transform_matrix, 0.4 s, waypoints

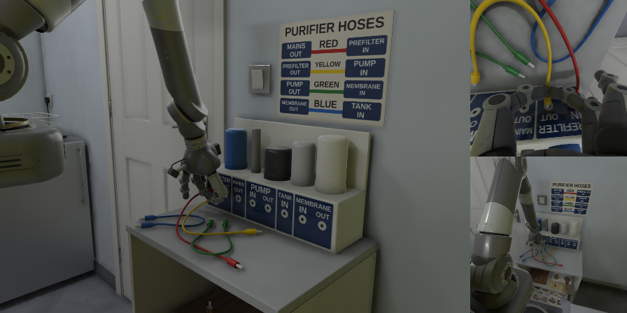R 572 122 56, 31 10 -95, -6 99 8, 0, tips 0 -14 158, 30 94 176, 0 8 161, -30 95 176. Camera 40 -728 394, 57 79 -21, 81 -59 0
matrix: -0.950 -0.058 0.307 0.572 -0.029 0.995 0.098 0.122 -0.311 0.084 -0.947 0.056; gripper: 0.000; thumb: 0.000 -0.014 0.158; index: 0.030 0.094 0.176; middle: 0.000 0.008 0.161; ring: -0.030 0.095 0.176

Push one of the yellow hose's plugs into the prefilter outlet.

matrix: -0.948 -0.059 0.312 0.572 -0.029 0.995 0.100 0.122 -0.316 0.086 -0.945 0.058; thumb: 0.000 -0.007 0.154; middle: 0.000 -0.004 0.153
